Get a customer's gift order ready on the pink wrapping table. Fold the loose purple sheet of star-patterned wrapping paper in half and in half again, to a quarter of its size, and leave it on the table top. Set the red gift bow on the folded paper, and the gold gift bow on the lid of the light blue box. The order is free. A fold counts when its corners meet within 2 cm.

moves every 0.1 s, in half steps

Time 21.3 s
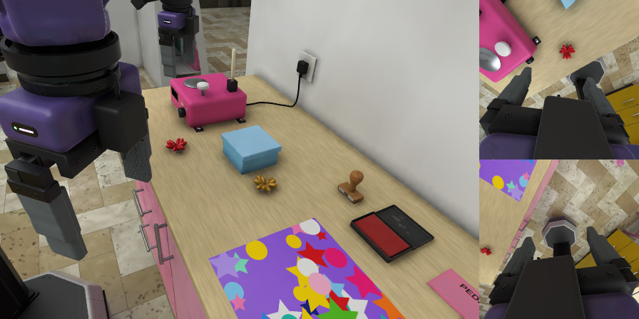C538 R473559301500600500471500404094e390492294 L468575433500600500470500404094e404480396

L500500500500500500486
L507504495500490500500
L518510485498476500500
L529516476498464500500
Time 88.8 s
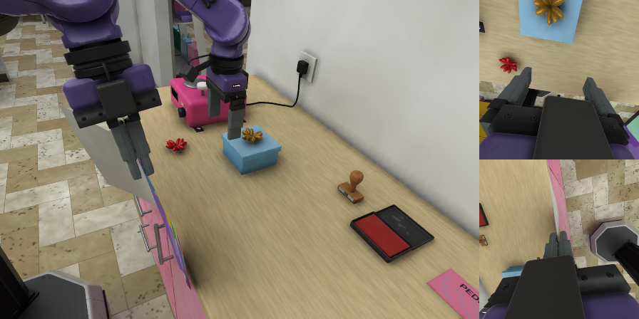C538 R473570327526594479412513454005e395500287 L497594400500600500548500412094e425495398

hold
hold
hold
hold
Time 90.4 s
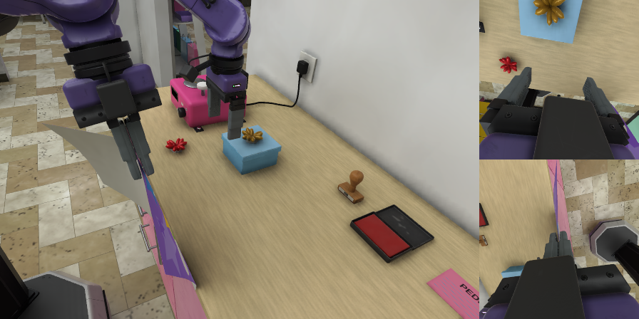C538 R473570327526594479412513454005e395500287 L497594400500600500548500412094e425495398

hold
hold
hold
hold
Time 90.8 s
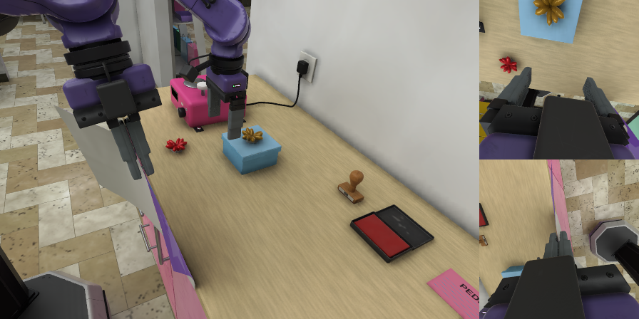C538 R473570327526594479412513454005e395500287 L497594400500600500548500412094e425495398

hold
hold
hold
hold
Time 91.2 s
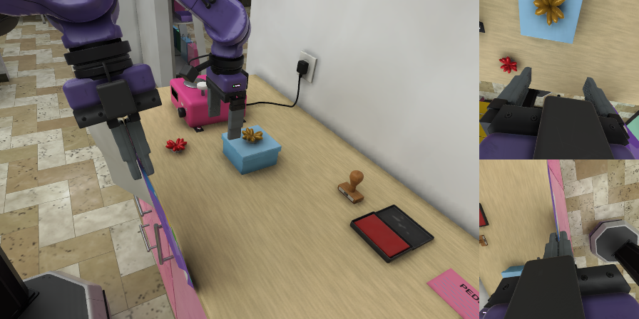C538 R473570327526594479412513454005e395500287 L497594400500600500548500412094e425495398

hold
hold
hold
hold
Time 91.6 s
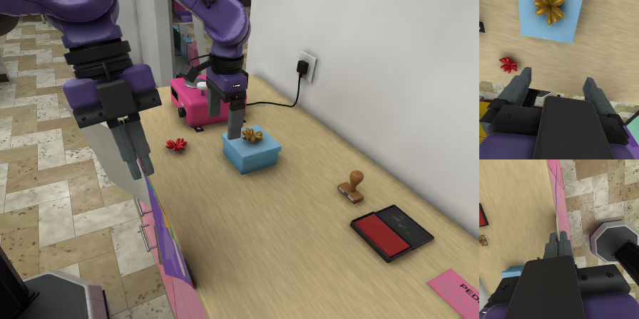C538 R473570327526594479412513454005e395500287 L497594400500600500548500412094e425495398

hold
hold
Re508518483
Re518540467
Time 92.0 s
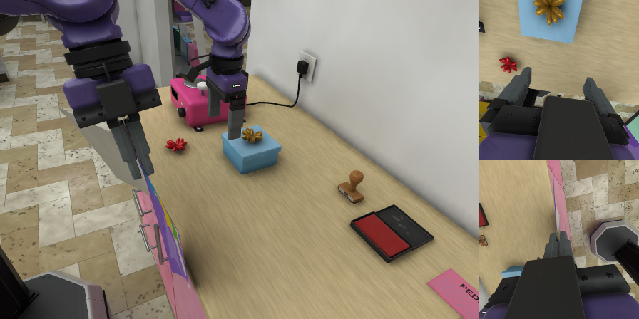C538 R473570327526594479412514454005e395500287 L497594400500600500548500412094e425495398

Re526562454
Re528572454
Re528578458
Re528580466
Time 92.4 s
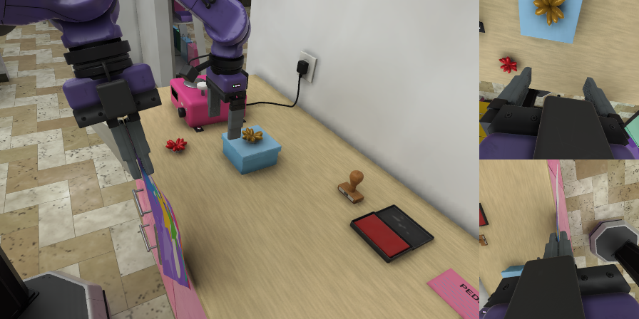C538 R473570327526594479412513454005e399510280 L497594400500600500548500412094e425495398

R500500500e524582472
Re524582483 L498500500
R500506500495502497500e519570491
R502518500484504488500e515544504
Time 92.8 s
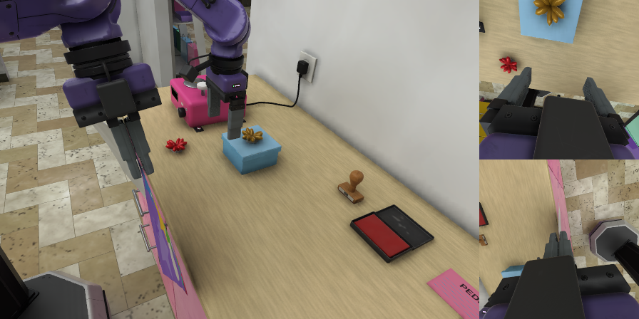C538 R473570327526594479412514454005e403523276 L497594400500600500548500412094e425495398

R503528504473506478500e510518517
R503532510466506470500e510500529
R511528519465508466500e512498541
R531522532473508463500
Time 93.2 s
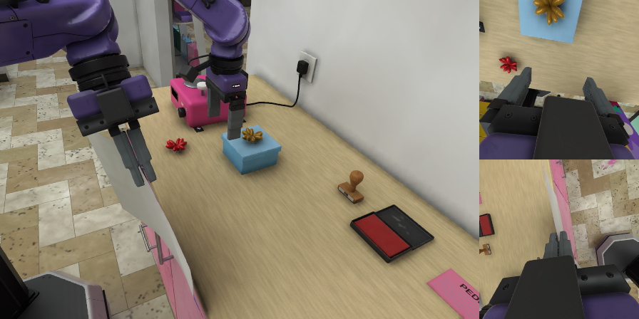C538 R474575328537585463413518454005e405525280 L497594400500600500548500412094e425495398

R552514543483508462500
R576508552495506464500
R588502554504502469500
R594500554509500475500
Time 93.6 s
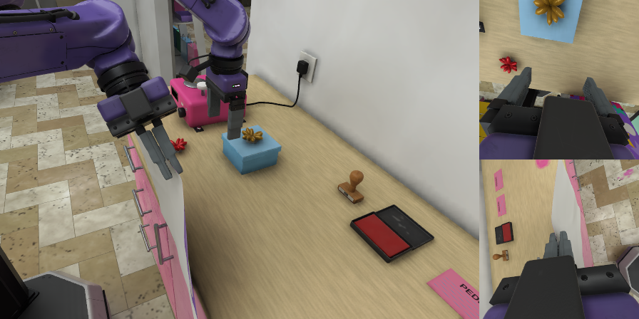C538 R484576336550574456416532457005e408528291 L497594400500600500548500412094e425495398

R596498551511498476500
R596498551513498476500
R594508550515498474500
R587528546516500470500
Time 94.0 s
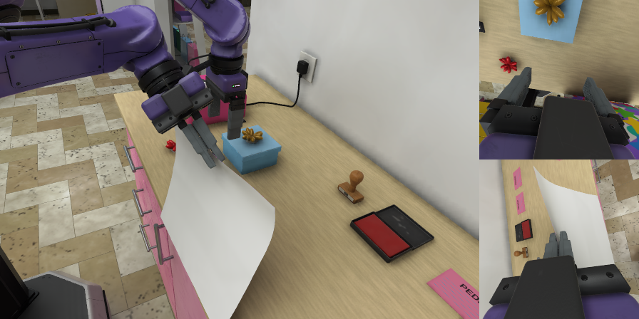C538 R499576344560570460421545459005e409534304 L497594400500600500548500412094e425495398

R576552540517500465500
R563572532519498461500
R548586524521498461500
R532594516521498463500
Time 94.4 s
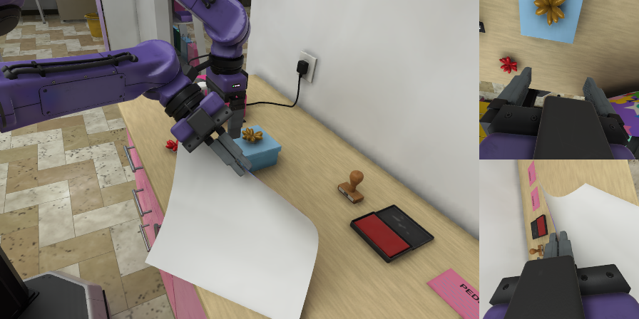C538 R510586350572560466431563464005e409545311 L497594400500600500548500412094e425495398

R520598511521498463500
R511600507519498465500e492580487
R500598500518500467500e490572483
R483594492518500467500e489566467
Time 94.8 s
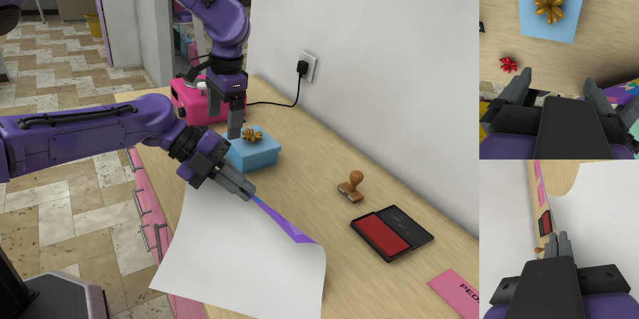C538 R513601351583548473445579472005e408556309 L497594400500600500548500412094e425495398

R474576487514500472500e491546461
R476550489e491532467
Re496516484
R496506499502500498500
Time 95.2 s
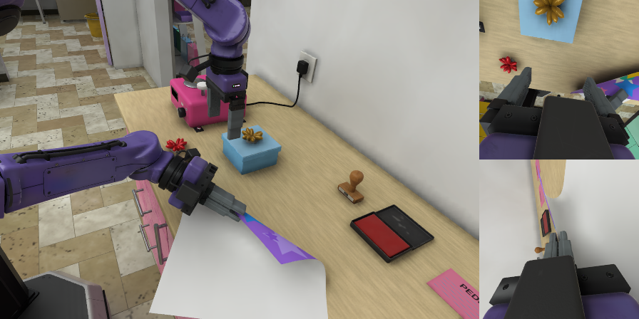C538 R509611350589539476455586477005e407563304 L497593400500600500548500412094e425495398

hold
hold
hold
hold
hold
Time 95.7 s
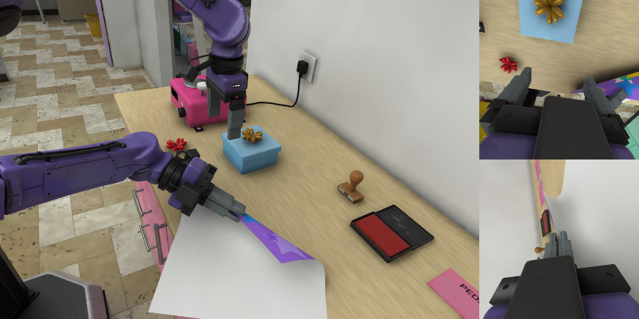C538 R509611349589539476456587477005e407563304 L497594400500600500548500412094e425495398

hold
R497502490500484500500
R493504481502468498500
R490508469502456498500
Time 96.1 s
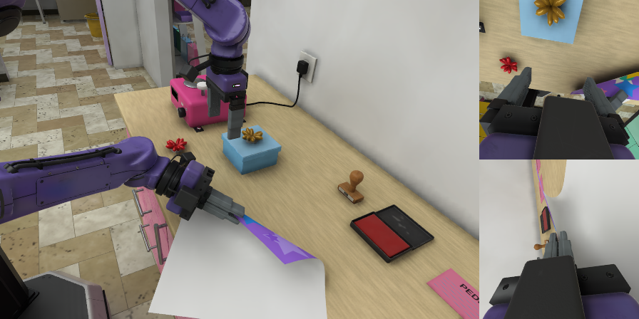C538 R509612348591539484458587473005e407563299 L497594400500600500548500412094e425495398

R489508463504450497500 L501500490500498500500
R491510461504450497500 L504500455498486500500
R494512458505450495500 L506502414496472503500
R498514456507450495500 L508504382494460503500
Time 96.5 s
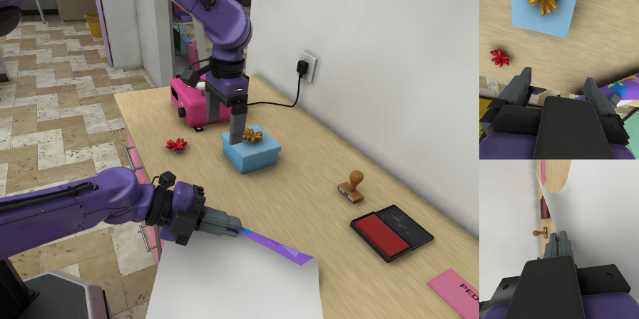C538 R507613342592537510468588465005e404563281 L498594393499600499555500416094e425496396

R501516449507450495500 L510504365495454505500
R502518445509452495500 L511504359495452505500
R504520445509454495500 L511504359493452505500e511540460
R508522444511458494500 L509504361492452503500e517540473
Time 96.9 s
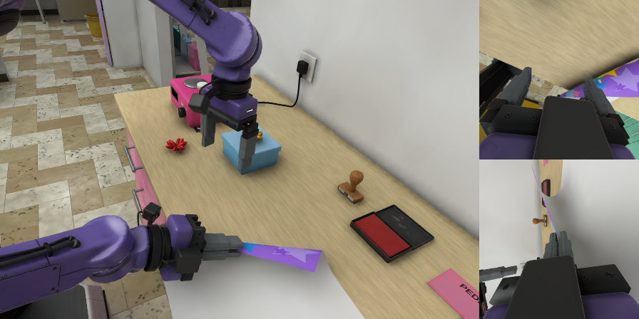C538 R508616333588533535481591463005e398566269 L499594370497600496575499434094e426503387

R510522442511460494500 L509504361492452503500e520542483
R512524442511462494500 L511504361492452503500e522552481
R514524438512464496500 L511504361492450503500e522564473
R516526437512466496500 L511510363492450503500e526578472
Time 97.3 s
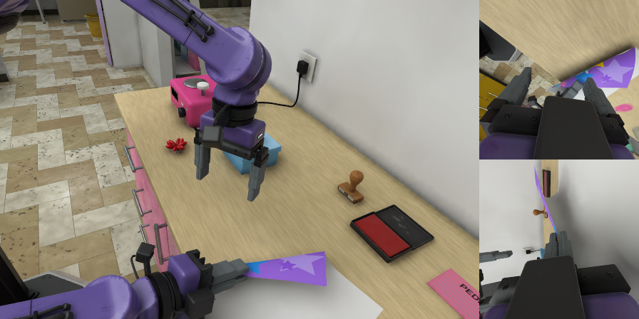C538 R511620324579528554490593466005e392577267 L501595348497600491590499456094e430511384

R514524443512470496500 L510524371492450503500
R509518462510478497500 L509556402492452503500
R503510481 L507584436492454503500
L504576471494466503500
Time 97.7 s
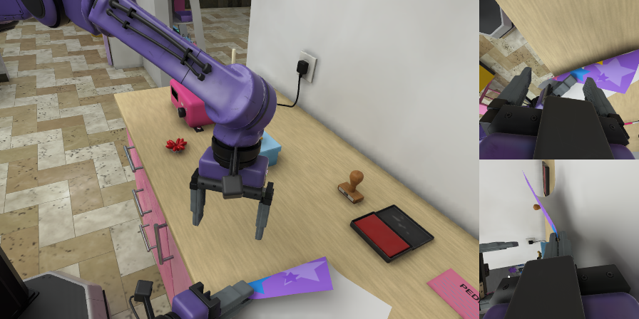C538 R512623318572524565495595470005e394580275 L503604333498599487598500481094e433525379

L503548490
hold
hold
hold
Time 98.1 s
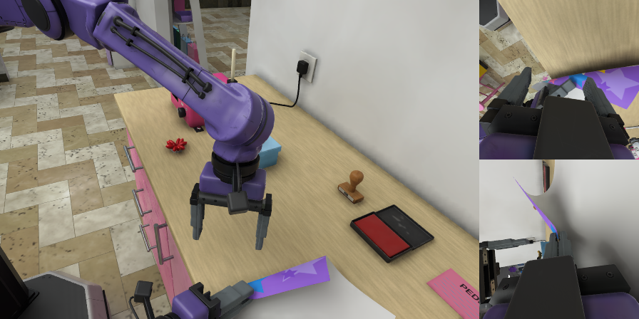C538 R512622318572524565496595469005e394580275 L503608332498599486599500487094e434530379

L500500500
hold
hold
hold
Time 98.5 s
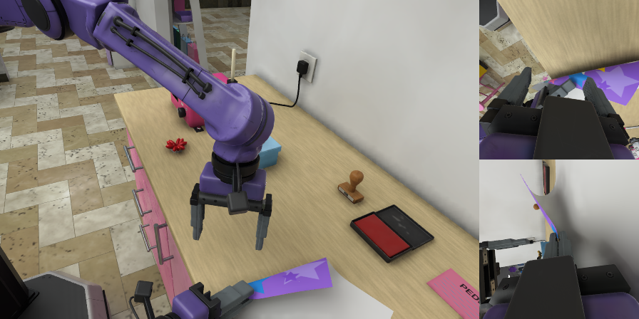C538 R512622318572524565496595469005e394580275 L503608332498599486599500486094e434530379

hold
hold
hold
hold
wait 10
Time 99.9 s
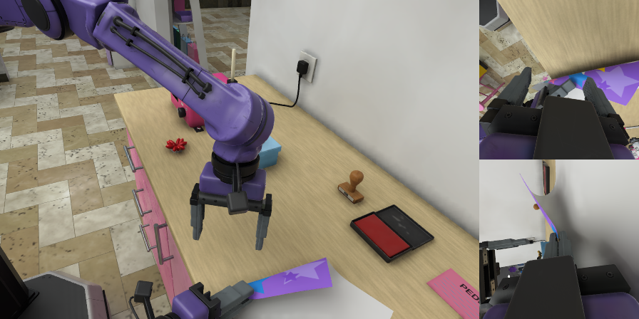C538 R512622318572524565496595469005e394580275 L503608332498599486599500486094e434530379

L500464500500500500497
R497500506 L500426500
R480498531498506500500 L500394500500500500497
R460496560496512501500 L500390502500498500500
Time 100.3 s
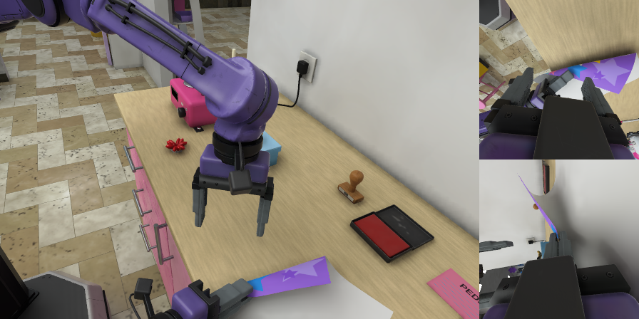C538 R511622320573525564495595469005e394580274 L503597332498599486599500486088e433525379

R441492585494518501500 L508418517500490500497
R435494596494520501500 L519454534498482500500
R433494600494520503500 L529484548496476501497
R437494602494520503500 L534498556496472501500
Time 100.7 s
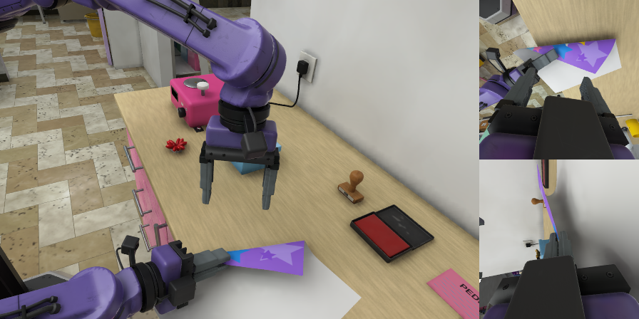C538 R501621334579527554491594467005e388581266 L506589337499599485600500496082e432519382

R439494601496520503500 L534500556496472499497
R441494601496520501500 L532500556496472499500
R441494601496520501500 L532498554496472499497
R444492603496520501500 L534498556496470499500
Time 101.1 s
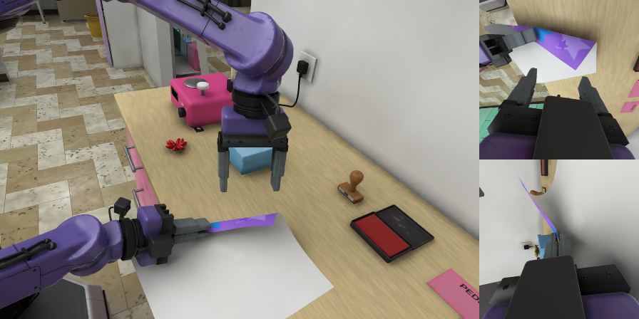C538 R491620351585529545487593466005e390579267 L511589345503598482599499512076e434517386

R448492604496520503500 L534500556498470500497
R448494606496520503500 L534500556496470501500
R450492606496520503500 L534500554496472501497
R450494606496520503500e520520586 L531504552496472499500
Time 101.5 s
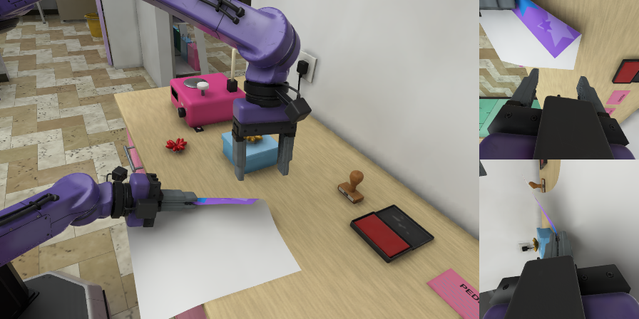C538 R483619367589531535482592465005e395579276 L517589354505598481596500528070e436516390

R452492606498520502500 L521530537498480498497
R452494608498520502500 L511562523
R456492607498520500500 L503588508500496500497
R458492603498520500500 L500594502
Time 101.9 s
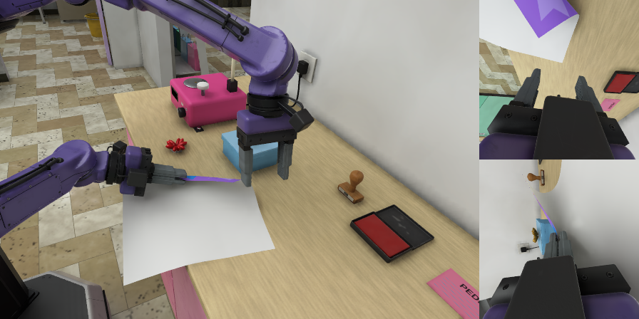C538 R476618385592532524477591467005e397582292 L519598358507598481594500534064e437519392

R470494575 L500570500500500500497
R482496543 L500538500
L500512500500500498497
hold
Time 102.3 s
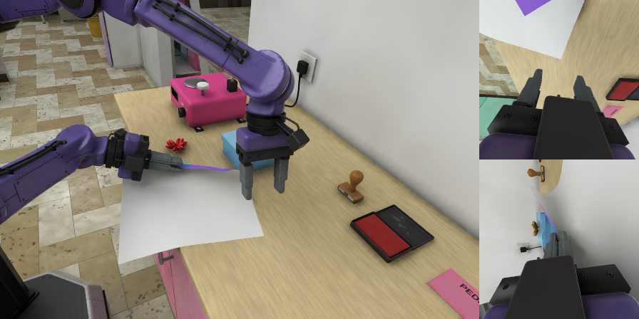C538 R473618392593532520476591467005e398582303 L519605358507598480594500534058e439524392

L500500498500500500497
hold
L500500500500500500497
hold
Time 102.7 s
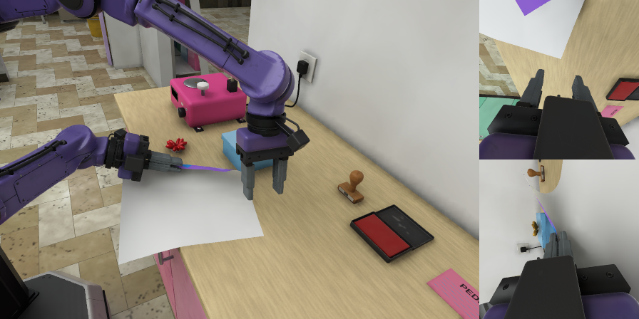C538 R473618392593532520476591467005e398582303 L519605358507598480594500534052e439524392

L498498498500500500497
hold
L498498500500500500497
hold
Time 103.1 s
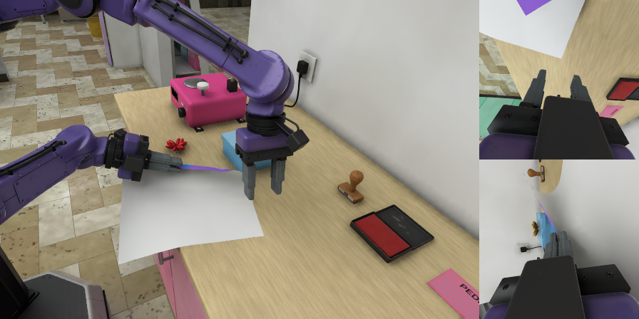C538 R473618392593532520476591467005e398582303 L519605358507598480594500534046e439524391

L500500502500500500497
hold
L500500500500500500497
hold
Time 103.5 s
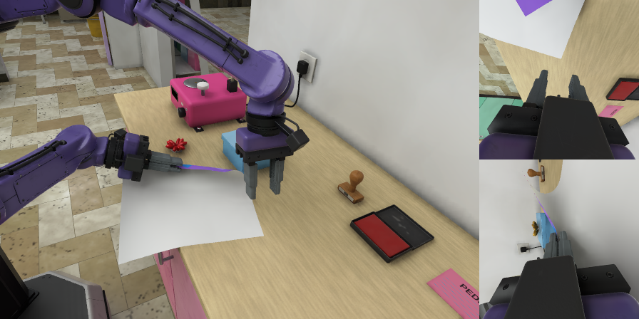C538 R473618392593532520476591467005e398582303 L519605358507598480594500534040e439524392

L500500500500500500497
hold
L498500500500500500497
hold
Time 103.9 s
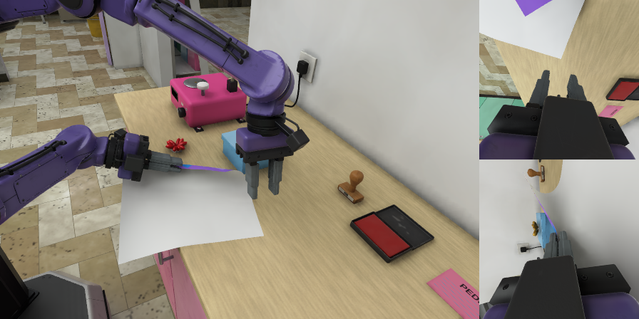C538 R473618392593532520476591467005e398582303 L519605358507598480594500534034e439524392

L500498500500500500497
hold
hold
hold
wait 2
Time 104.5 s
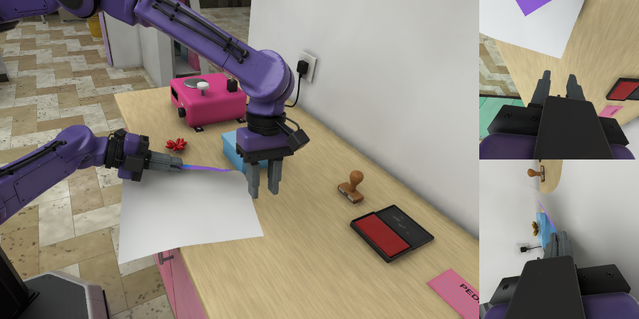C538 R473618392593532520476591467005e398582303 L519605358507598480594500534031e439524392

L488528486504506499505
L476554471506510501500
L466580458508514503500
L466586456508514503500
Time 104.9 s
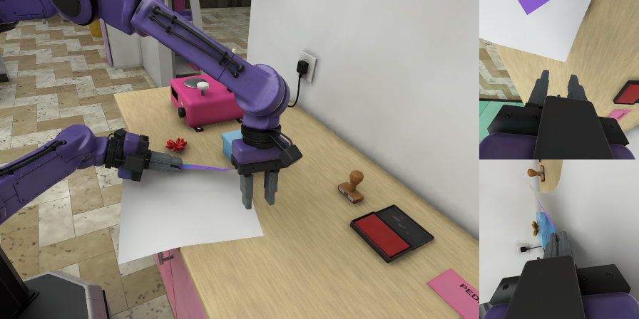C538 R473618392593532520476591467005e398582303 L516611355506598483595500530036e439527389

L471594466506516503500
L479594479506514501500
L488578489504512501500
L495556497
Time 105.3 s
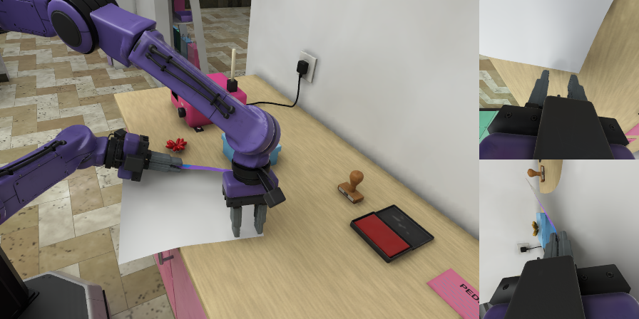C538 R473618392593532520476591467005e398582303 L512626350503599486597500523036e439538386

L500532500
R500498500 L500518500
R508498501500502498500 L498508502500506500500
R516496500501504496500e496504513 L499502506500512500500
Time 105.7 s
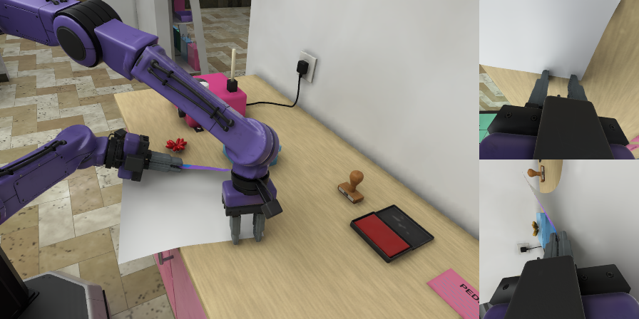C538 R473618392593532520476591467005e398582303 L512630350503599487598500521036e439543386

R526496498e496506513 L497502508500518500500
R528498496503502495500e497504506 L497502508500520500500
R527498492505498495500e499502496 L497502508500520500500
R524500487505496495500 L497502506500520500500
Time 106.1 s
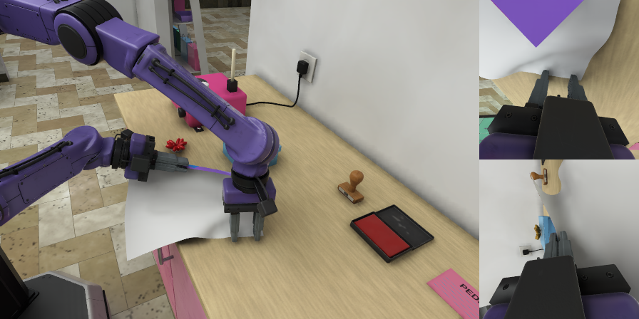C538 R477617392594529519478592469005e397583304 L512630352502599486599500511036e439542387

R524500481507492495500 L497502505500520500500
R521500479507490495500 L494502503500522500500
R519502475507488495500 L492504501500522500500
R516502471507488495500 L492504499500522500500
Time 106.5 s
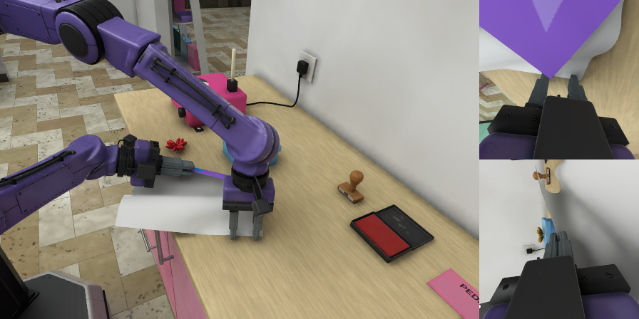C538 R481617389594526524481594472005e397583300 L511630352500599486600500499036e440542388

R514504468507488495500 L489502495500522500500
R513504466508488497500 L489502495500520502500
R510504472 L491504495500516502500
hold
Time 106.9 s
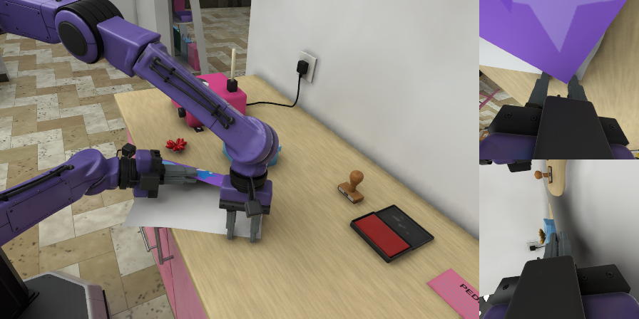C538 R483618383592523531485596474005e397583294 L510630351498599487599500488036e440542388

hold
hold
hold
hold
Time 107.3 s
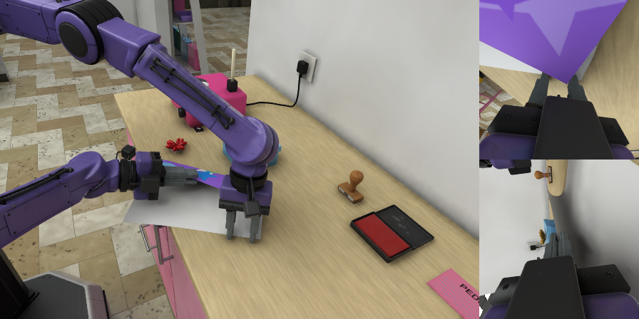C538 R483618383592523532485596475005e397583293 L510630351498599487599500487036e440542388

hold
hold
hold
hold
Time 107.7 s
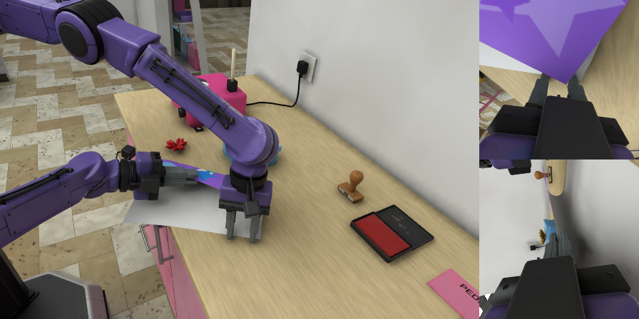C538 R483618383592523532485596475005e397583293 L510630351498599487599500486036e440542388

hold
hold
hold
R502500498
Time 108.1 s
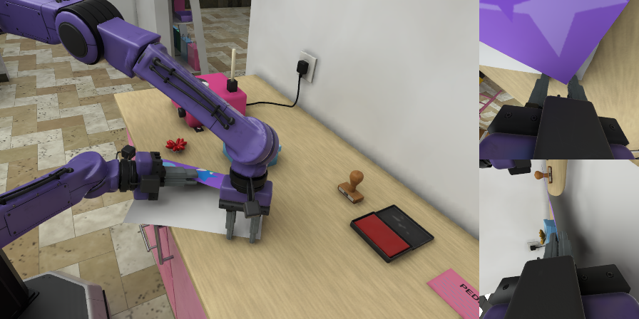C538 R483618383592523532485596475005e397583293 L510630351498599487599500486036e440542388

hold
hold
hold
hold
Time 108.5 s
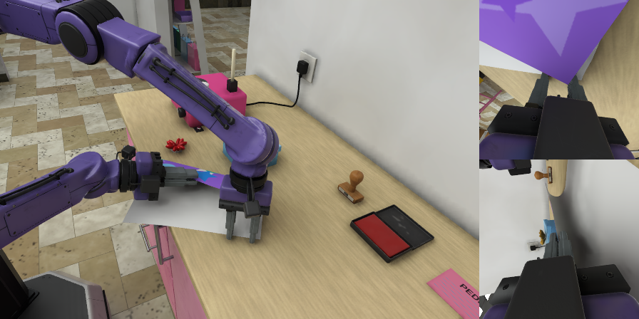C538 R483618383592523532485596475005e397583293 L510630351498599487599500486036e440542388

hold
hold
hold
hold
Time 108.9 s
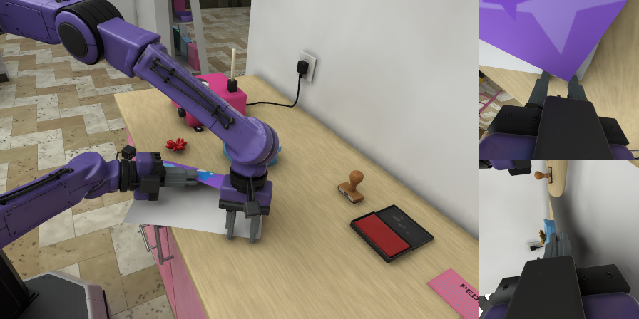C538 R483618383592523532485596475005e397583293 L510630351498599487599500486036e440542388

hold
hold
hold
hold
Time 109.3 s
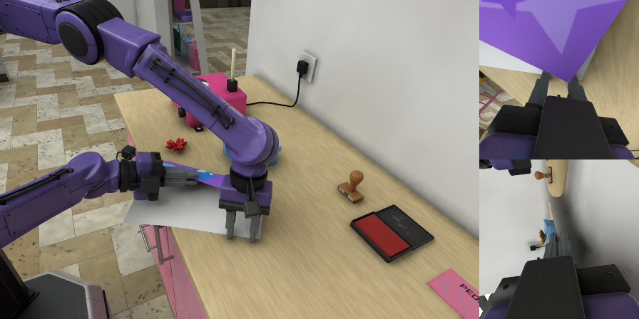C538 R483618383592523532485596475005e397583293 L510630351498599487599500486036e440542388

hold
hold
hold
hold
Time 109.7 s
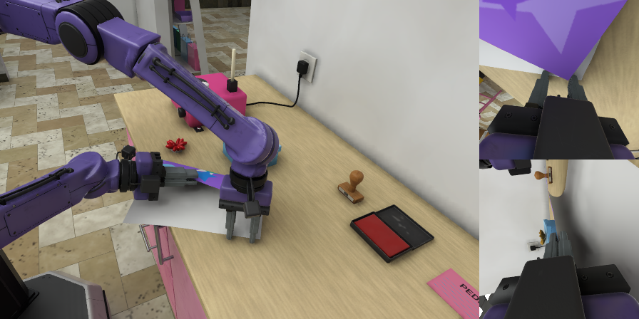C538 R483618383592523532485596475005e397583293 L510630351498599487599500486036e440542388

hold
hold
hold
hold
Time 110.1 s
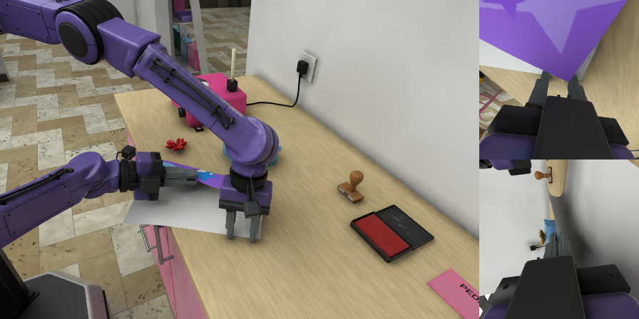C538 R483618383592523532485596475005e397583293 L510630351498599487599500486036e440542388

hold
hold
R506502485502494498500 L495504497500506500500
R512506470503490495500 L493506493498512500500
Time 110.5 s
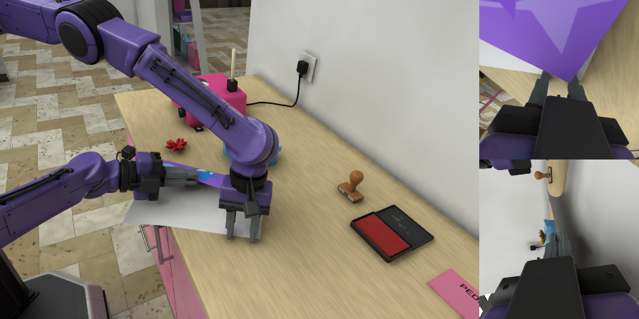C538 R483618383592523532485596475005e397583292 L510630351498599487599500486036e440542388

R516508457505486495500 L488506489498518500500
R518510453506486497500 L488506488498522500500
R516510453504488497500e486506458 L486506486500522500500
R514512454502492500500 L486506486500522500500
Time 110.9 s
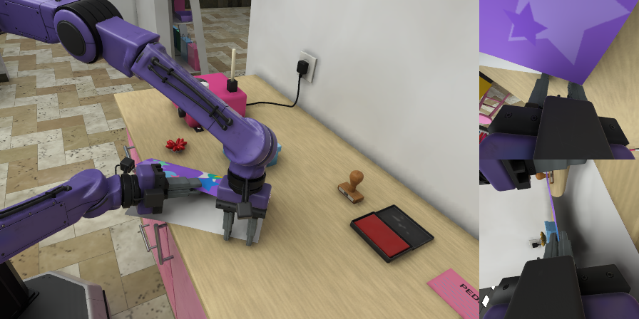C538 R486619376590520539489597476005e395583285 L508630350497599486597500475036e439542387

R510516452500494500500 L486506486500522500500
R508516454500496500500 L488506486500522502500
R505512467 L490506489500516502500
hold
